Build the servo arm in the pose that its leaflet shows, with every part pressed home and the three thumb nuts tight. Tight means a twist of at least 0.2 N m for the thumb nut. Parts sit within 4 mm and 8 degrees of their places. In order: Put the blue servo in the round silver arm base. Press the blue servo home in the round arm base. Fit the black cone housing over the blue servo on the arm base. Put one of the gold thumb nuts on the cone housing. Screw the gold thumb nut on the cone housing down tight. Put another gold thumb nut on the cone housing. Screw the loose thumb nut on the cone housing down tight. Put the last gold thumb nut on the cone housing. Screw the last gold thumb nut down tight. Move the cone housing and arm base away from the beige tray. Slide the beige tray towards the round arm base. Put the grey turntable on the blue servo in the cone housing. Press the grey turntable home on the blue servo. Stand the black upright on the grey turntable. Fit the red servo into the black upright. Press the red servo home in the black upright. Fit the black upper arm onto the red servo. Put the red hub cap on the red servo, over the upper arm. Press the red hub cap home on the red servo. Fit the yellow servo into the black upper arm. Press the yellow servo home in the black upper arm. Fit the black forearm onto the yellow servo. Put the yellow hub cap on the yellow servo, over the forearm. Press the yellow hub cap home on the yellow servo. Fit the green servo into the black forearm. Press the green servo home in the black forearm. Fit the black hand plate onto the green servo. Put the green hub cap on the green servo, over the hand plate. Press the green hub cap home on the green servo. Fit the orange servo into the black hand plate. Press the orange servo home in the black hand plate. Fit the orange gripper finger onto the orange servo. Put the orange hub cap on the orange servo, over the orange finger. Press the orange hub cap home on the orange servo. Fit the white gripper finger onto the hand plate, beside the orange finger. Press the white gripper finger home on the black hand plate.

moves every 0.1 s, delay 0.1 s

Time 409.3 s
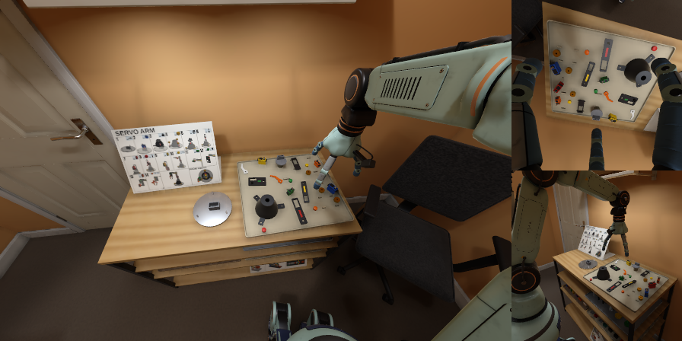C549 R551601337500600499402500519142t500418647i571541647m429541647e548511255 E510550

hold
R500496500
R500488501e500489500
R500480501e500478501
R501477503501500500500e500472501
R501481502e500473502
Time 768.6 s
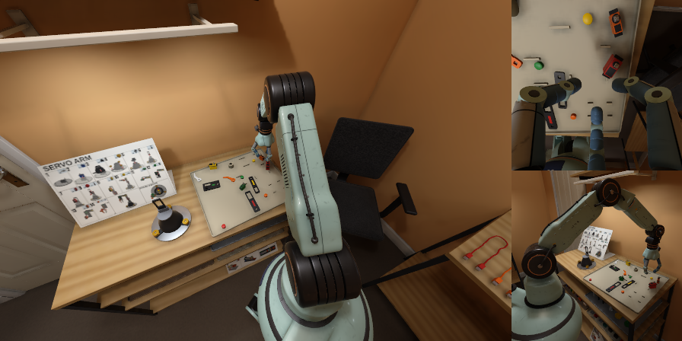C547 R506656418500600499600500493046t500469647i527516646m474516647e512545347 E452548

R512509508
R506504504
hold
hold
hold
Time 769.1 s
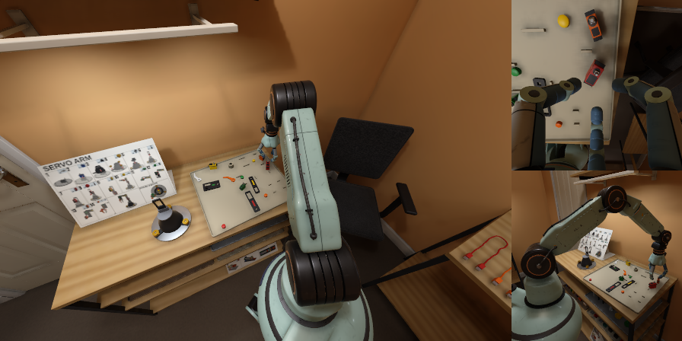C547 R513661422500600500600500493046t500469647i527516646m474516647e516550350 E452548

R500504500
R500509500
R500513500
R500517500
R500521500
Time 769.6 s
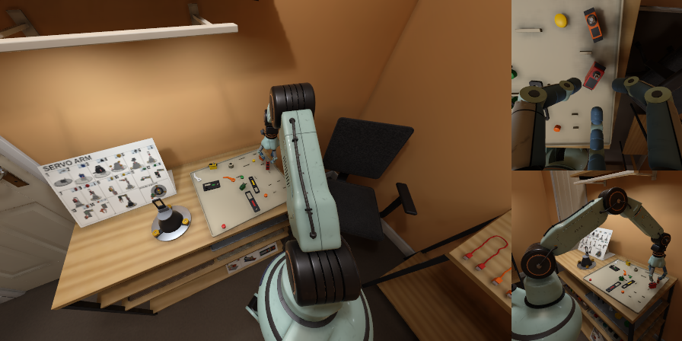C547 R513665422500600500600500493046t500469647i527516646m474516647e515551351 E452548

R500522500
R500518500
R500514500
R500510500
R500506500
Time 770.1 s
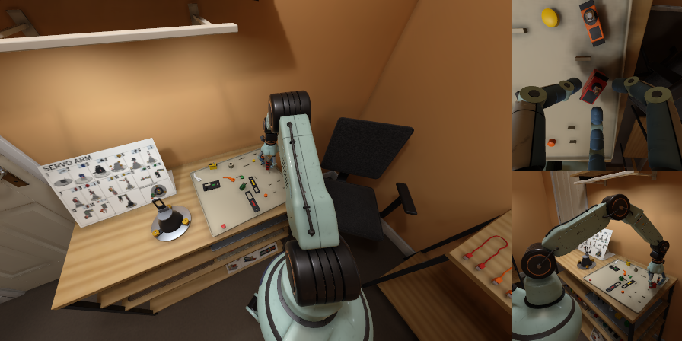C547 R513675422500600500600500493046t500469647i527516646m474516647e515557355 E452548

R500502500
hold
R500500500
hold
Rt500506500i496497500m505497500
R501500500
Rt500506500i496497500m505497500
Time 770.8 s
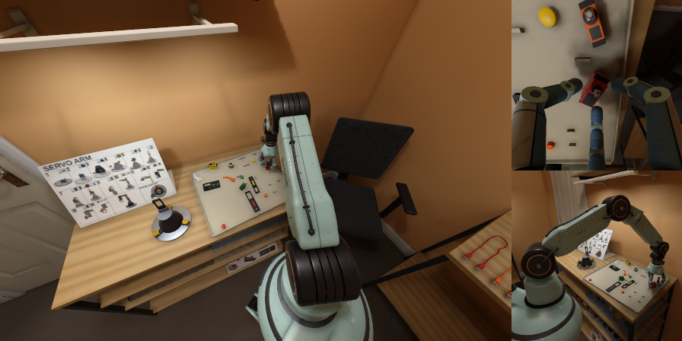C547 R513676422500600500600500493040t500472647i525515647m476514647e515558355 E452548

Rt500506500i496498500m505497500
Rt500506500i496498500m505497500
Rt500506500i496498500m505497500
Rt500502499i500499500m502499499
R500501500t500505498i496497498m505496497
Rt500508496i491494496m509494495
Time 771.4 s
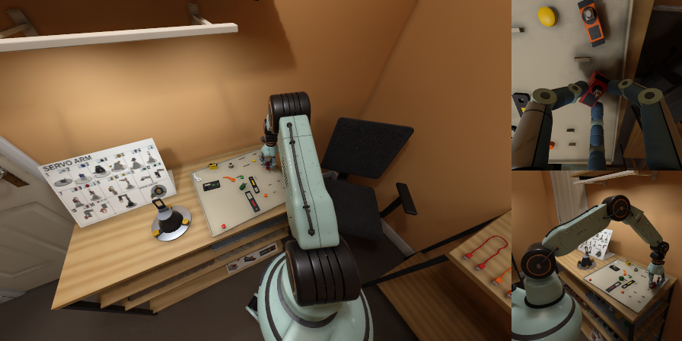C547 R513676422500600500600500493029t500479648i521512647m482511648e515558355 E452548

hold
Rt500508497m507494497
Ri496496498
Rm505493497
hold
hold
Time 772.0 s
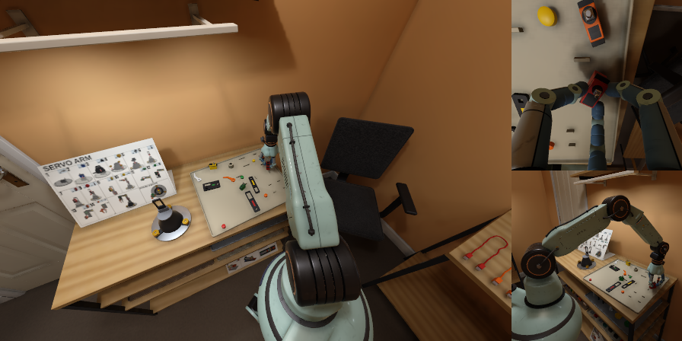C547 R513677422500600500600500493024t500479647i517511646m485511646e515558355 E452548

Ri495496498m507494497
hold
hold
R500498500
R500495500
R500490500
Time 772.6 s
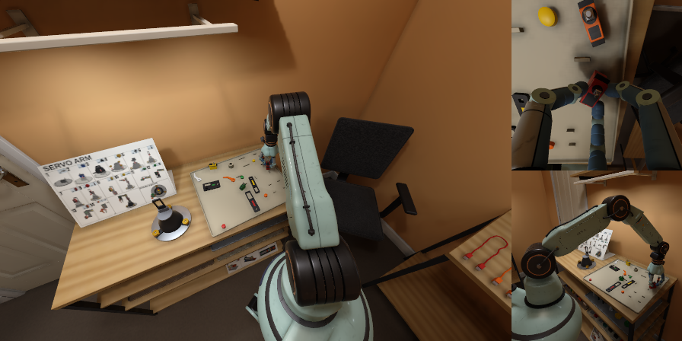C547 R513676422500600500600500493023t500479647i516511645m485511646e515558355 E452548

R500485499
R496478497
R491473494
R483471488
R475470483
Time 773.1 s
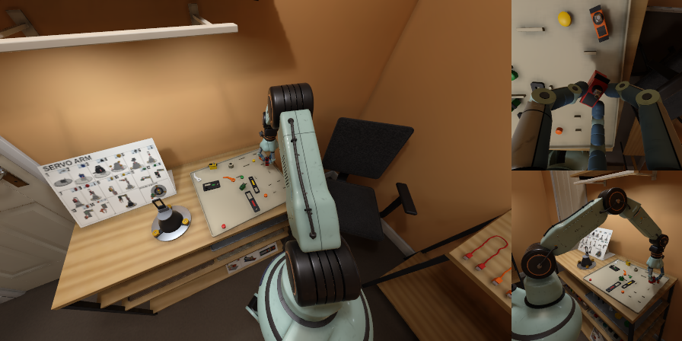C547 R510665420500600500600500493023t500479647i516511645m485511646e514551351 E452548

R469470480
R465471477
R463472475
R463472476
R468476478499499500500
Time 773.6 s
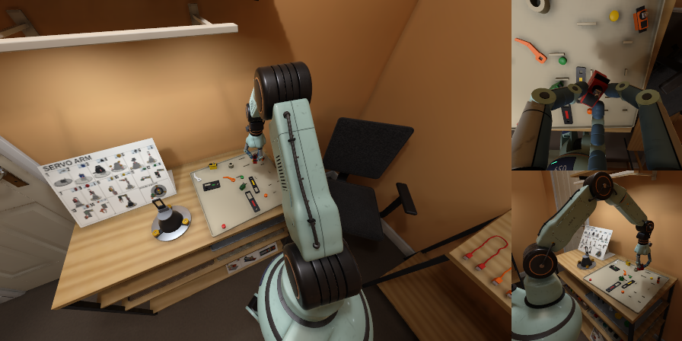C547 R492649408500600501600500493022t500479647i516511645m485511646e507537339 E452548

R472481478498496499500
R480489481497492497500
R487497484496488496500
R493504486496485496500
R497508486496484495500
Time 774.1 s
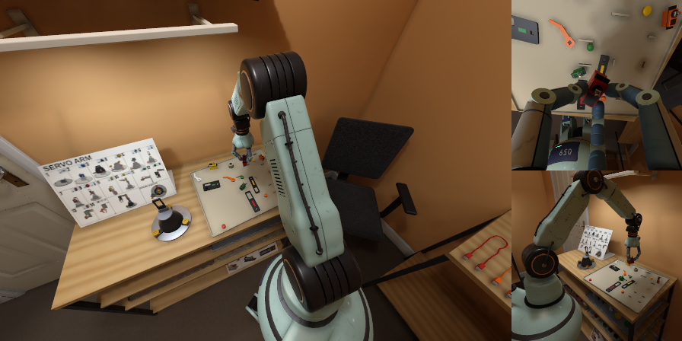C547 R481643397505600497600495508022t500479647i516511645m485511646e501531331 E452548

R498509487496484495500
R498509487495484495500
R499508488495484495500
R499507488495484495500
R499506489496484495500
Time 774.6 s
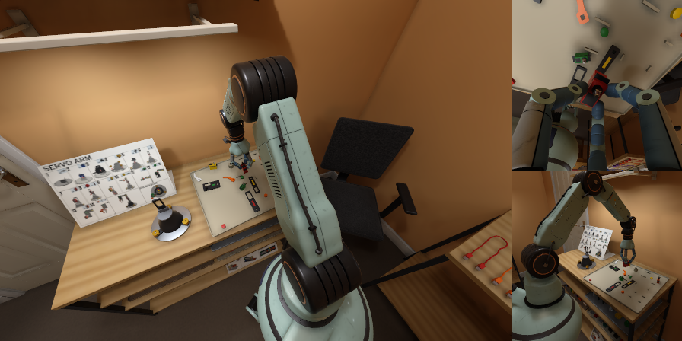C547 R480647390516598492592488538022t500479647i516511645m485511646e496533331 E452548

R499507489495484495500
R499507489495484495500
R500506489495484495500
R500505489495484495500
R500505490495484495500
